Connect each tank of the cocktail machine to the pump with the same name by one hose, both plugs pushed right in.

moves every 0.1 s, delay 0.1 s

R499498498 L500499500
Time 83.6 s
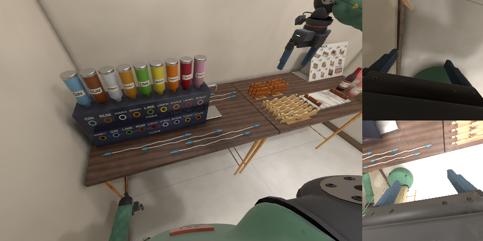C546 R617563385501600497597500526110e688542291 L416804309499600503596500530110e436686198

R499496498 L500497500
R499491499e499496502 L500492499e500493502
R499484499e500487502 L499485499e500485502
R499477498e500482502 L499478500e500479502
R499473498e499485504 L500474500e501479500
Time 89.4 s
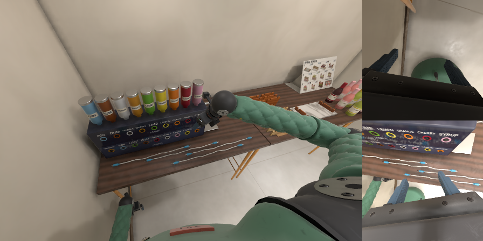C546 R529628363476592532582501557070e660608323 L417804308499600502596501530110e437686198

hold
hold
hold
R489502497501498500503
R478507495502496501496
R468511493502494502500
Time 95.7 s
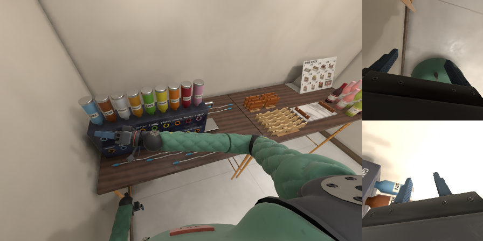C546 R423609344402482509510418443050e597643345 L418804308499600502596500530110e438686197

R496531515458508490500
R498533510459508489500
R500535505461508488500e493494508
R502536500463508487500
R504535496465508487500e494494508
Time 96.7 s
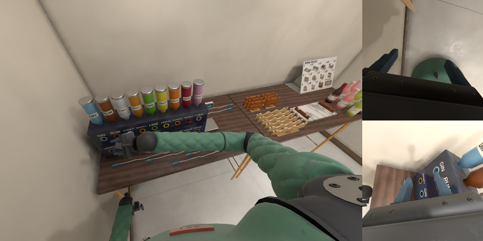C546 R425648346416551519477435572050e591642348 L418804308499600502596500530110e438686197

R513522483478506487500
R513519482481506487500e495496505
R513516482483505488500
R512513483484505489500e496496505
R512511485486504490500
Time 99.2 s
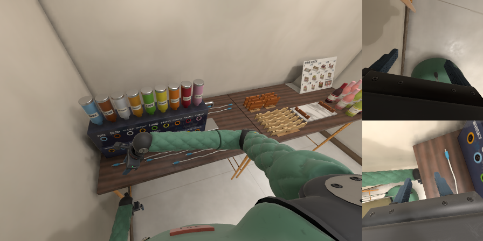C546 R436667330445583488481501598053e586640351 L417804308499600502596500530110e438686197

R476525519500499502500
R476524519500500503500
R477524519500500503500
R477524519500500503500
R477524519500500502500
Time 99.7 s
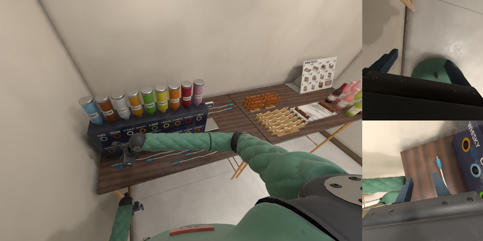C546 R424681341442580487480501598046e578644349 L418804308499600502596500530110e438686197

R478523519500500502503
R482517515500500502500
R489512509500500502497
R495505504
hold
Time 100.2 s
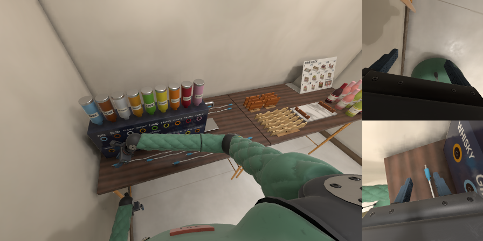C546 R413692349439578486479501598048e569646348 L418804308499600502596500530110e438686197

hold
R501499499
hold
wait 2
R500499500500500500503
R498501500
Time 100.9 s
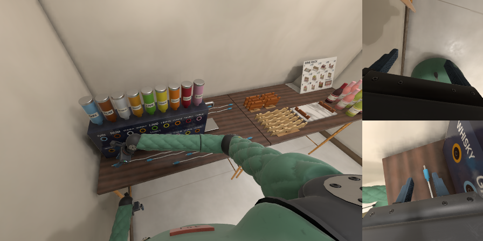C546 R413693350439578486479501598044e569646348 L418804308499600502596500530110e438686197

R496502500500500500494
R496502499500499500500
R496501499
R496502499
R496503499
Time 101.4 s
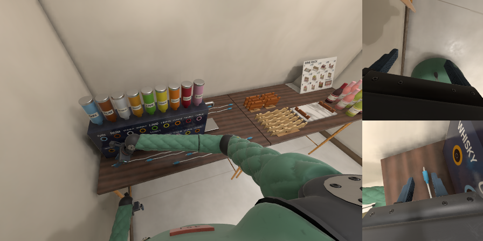C546 R411695350439578486478501598041e566647348 L418804308499600502596500530110e438686197

R497503500500499500500
R498503500500499500495
R498503499
R498504499500499500500
R498504499
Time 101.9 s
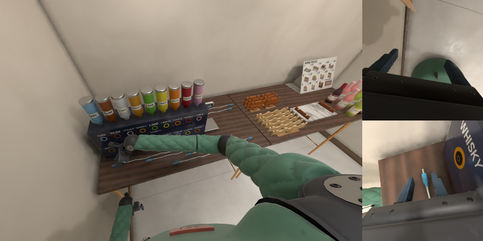C546 R409697350439578485477501597036e564647348 L418804308499600502596500530110e438686197

R498504499
R499504499
R499504500500499500500
R500504499500499500503
R500504499
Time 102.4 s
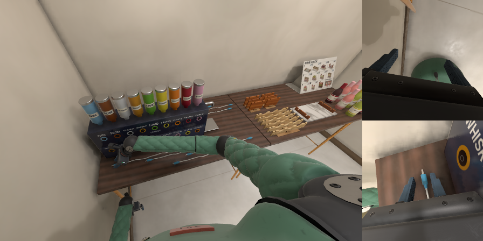C546 R407700350440578484476501597036e562648347 L418804308499600502596500530110e438686197

R500505499500500500496
R500504499
R501504499e498499501
R501504500
R501498499
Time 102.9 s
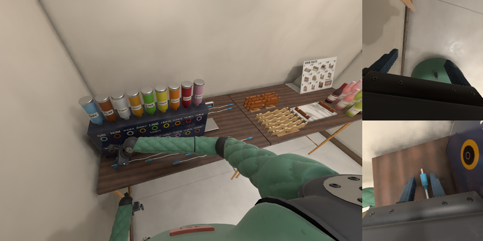C546 R407703350440578484475501597034e562648347 L418804308499600502596500530110e438686197

hold
hold
R501499500
hold
hold
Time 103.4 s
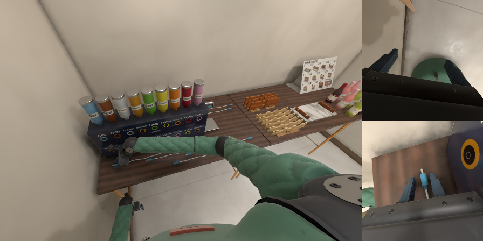C546 R407703350440578484476501597034e562648347 L418804308499600502596500530110e438686197

R500498500500500500488
R499497501500500500466
hold
hold
hold
hold
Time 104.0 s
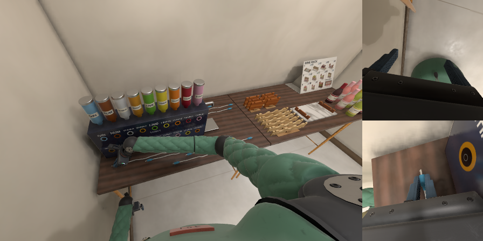C546 R406703351440578484475501597012e561648347 L418804308499600502596500530110e438686197

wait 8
R502498499
hold
hold
hold
R500489499501505500500
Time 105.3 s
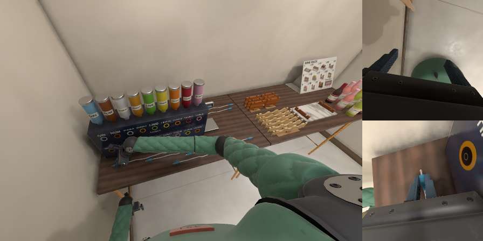C546 R407703351440578484476501597012e562648347 L418804308499600502596500530110e438686197

R500480499501509500500
R500477497500513500500
R499479497500516500500
R499484498500517500500
R499488500500517500500
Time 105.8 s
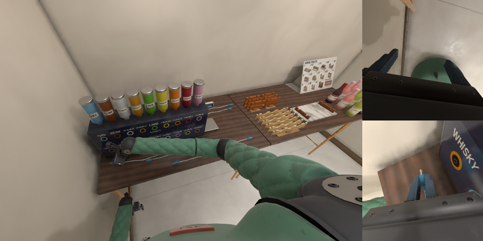C546 R406693349438578497497501600012e563651344 L418804308499600502596500530110e438686197

R498490501501517501500
R498492500501517501500
R499493500500518500500
R499493499500518500500
R499494499501517500500
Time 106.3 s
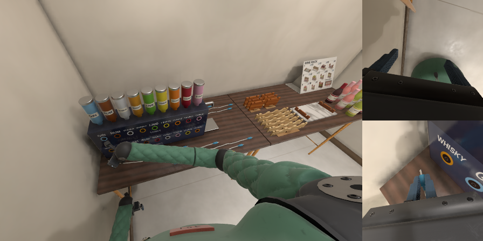C546 R405690348440578516528502596012e560659335 L418804308499600502596500530110e438686197

R499494500501517500500
R500495501500518500500
R501496501500518500500
R501496500501517500500
R501496501501517500500
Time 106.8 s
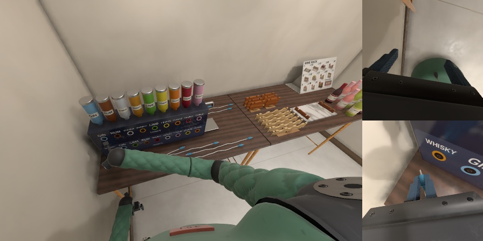C546 R404688348448578535557501582012e554667323 L418804308499600502596500530110e438686197

R500496502500518500500e482508484
R501497502500518500500
R501496503500517500500
R501497504500517500500
R501497505501517500500
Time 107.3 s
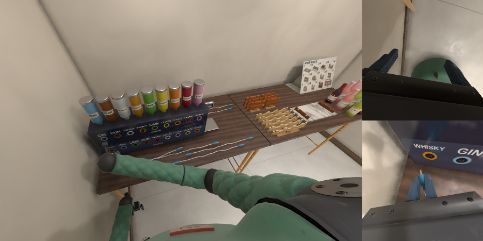C546 R403686349462578549580502560012e545672314 L418804308499600502596500530110e439686198

R500496505501517500500
R501497506500517499500
R501497506500517500500e477499490
R501498505500514500500
R501498503500509500500
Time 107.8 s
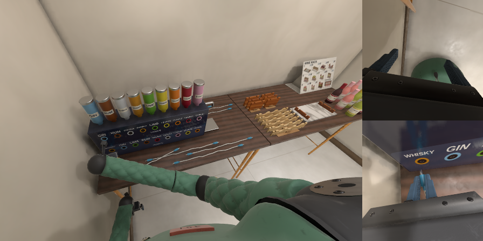C546 R401686352479578559595501533012e535674306 L418804309499600502596500530110e439686198

R502498501500505500500
hold
hold
hold
hold
R500499501
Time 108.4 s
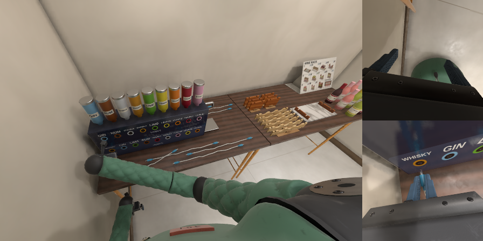C546 R401686353483578560596501527012e531674304 L418804309499600502596500530110e439686198

R500499503
R500498505
R499498505
R499498504
R500499504
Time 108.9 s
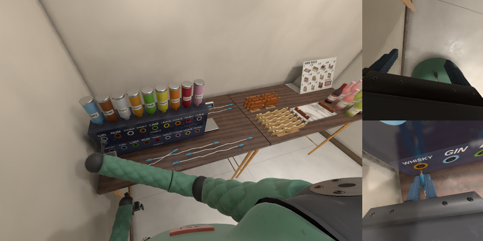C546 R401686355483578560596501527012e531673305 L418804308499600502596500530110e439686198

R500499503
R500498503
R500498502
R501498502
R501498503
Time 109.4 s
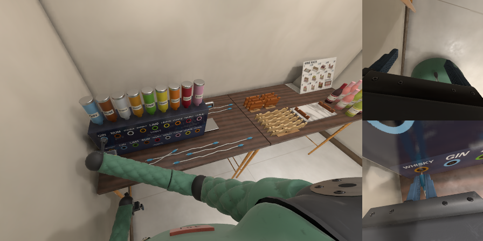C546 R400686357483578560596501527012e530673306 L418804308499600502596500530110e439686198

R500499504
R499499503
R499499503
R499499503
R499499503
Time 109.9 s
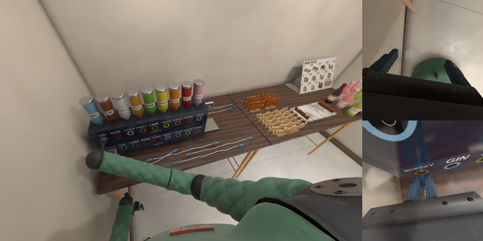C546 R400686359483578560596501526012e529672307 L418804309499600502596500530110e439686198

R499499503
R499499503
R501499499
hold
hold
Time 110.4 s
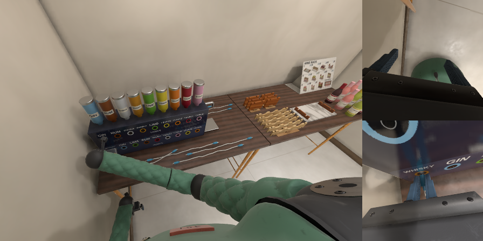C546 R400686359483578560596501526012e529672307 L418804309499600502596500530110e439686198

hold
hold
hold
hold
R500499500
hold
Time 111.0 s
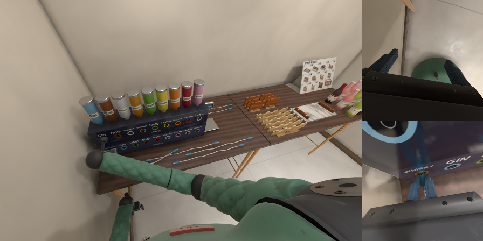C546 R400686359483578560596501526012e529672307 L418804308499600502596500530110e439686198

R500499501
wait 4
R499499502
hold
R499498503
hold
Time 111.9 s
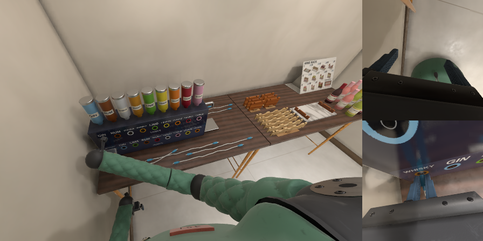C546 R399686359483579559597501526012e529672307 L418804309499600502596500530110e438686198

hold
hold
hold
R499499503
R499499504
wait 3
R499498503
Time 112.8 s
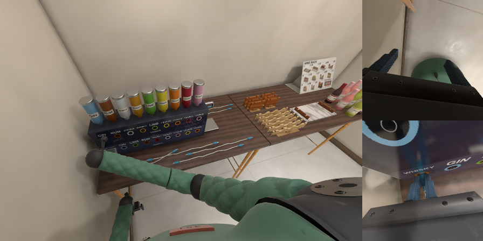C546 R399686360483579559597501526012e528672307 L418804309499600502596500530110e438686198

hold
hold
hold
R499499503
hold
R500499503
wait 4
R499499504
R499499505
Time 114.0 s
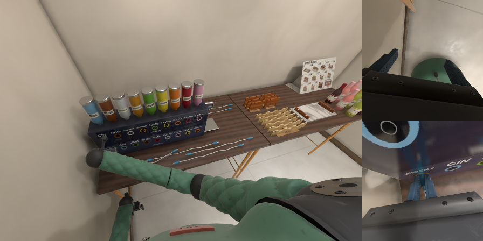C546 R399686360483579559596501526012e529672307 L418804309499600502596500530110e438686198

hold
hold
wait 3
R499499506
R499499507
hold
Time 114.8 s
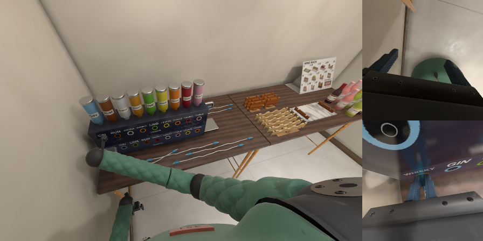C545 R399686361483579559596501526012e528672308 L418804309499600503596500530110e438686199

hold
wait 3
R499498503
R500498499
R500498498
hold
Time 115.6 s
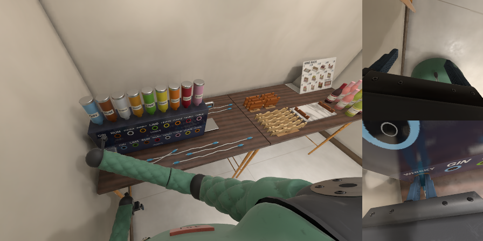C546 R399686360483579559596501526012e528672307 L418804309499600502596500530110e439686198

hold
hold
hold
hold
R502498498
R502498497
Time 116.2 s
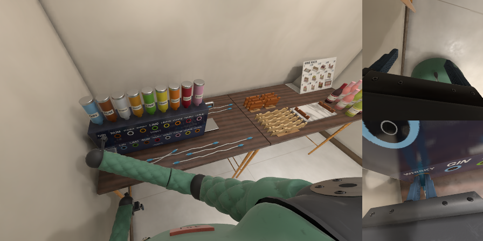C546 R399686360483578560596501526012e529672307 L418804308499600502596500530110e439686198

hold
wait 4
R502498498
R502499499500500500516
hold
hold
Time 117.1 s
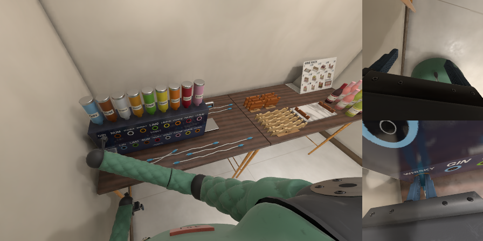C546 R400686360482578560596501527018e530672307 L418804308499600502596500530110e439686197

hold
hold
R501498500
hold
hold
